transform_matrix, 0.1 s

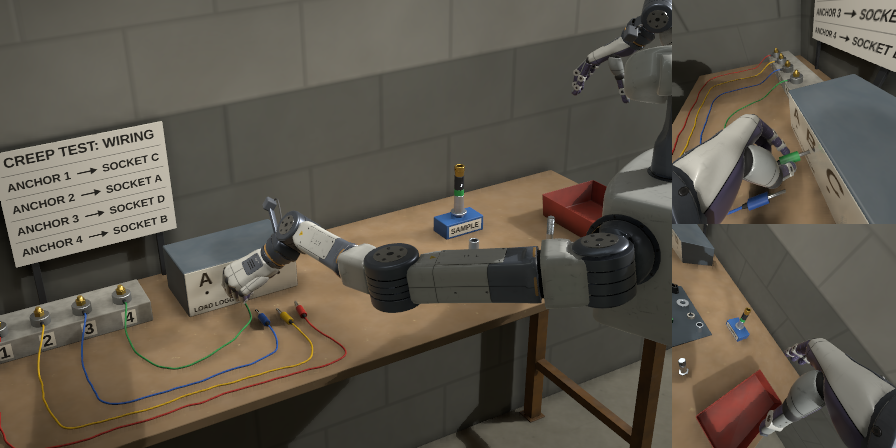R 368 -459 360, 0 0 -100, 100 0 0, 96, tips 15 -12 123, 21 106 124, 4 106 125, -13 107 122, -28 104 102. L 827 296 56, 45 -21 -87, -41 -91 0, 4, tips 16 -33 124, 16 -59 126, 6 -45 63, -10 -43 56, -22 -42 51. Base. Camera -372 1426 1022, 57 -69 -45, -79 -61 -4
right matrix: 0.000 1.000 0.001 0.368 1.000 0.000 0.000 -0.459 0.000 0.001 -1.000 0.360; gripper: 0.096; thumb: 0.015 -0.012 0.123; index: 0.021 0.106 0.124; middle: 0.004 0.106 0.125; ring: -0.013 0.107 0.122; little: -0.028 0.104 0.102
left matrix: 0.790 -0.414 0.453 0.827 -0.357 -0.910 -0.208 0.296 0.498 0.003 -0.867 0.056; gripper: 0.004; thumb: 0.016 -0.033 0.124; index: 0.016 -0.059 0.126; middle: 0.006 -0.045 0.063; ring: -0.010 -0.043 0.056; little: -0.022 -0.042 0.051
base: 0.000 0.000 0.000

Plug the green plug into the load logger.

right matrix: 0.000 1.000 0.000 0.369 1.000 0.000 0.000 -0.459 0.000 0.000 -1.000 0.359
left matrix: 0.789 -0.414 0.454 0.829 -0.358 -0.910 -0.208 0.295 0.500 0.002 -0.866 0.056; gripper: 0.000; thumb: 0.017 -0.047 0.121; index: 0.018 -0.045 0.121; ring: -0.010 -0.043 0.055; little: -0.021 -0.041 0.052
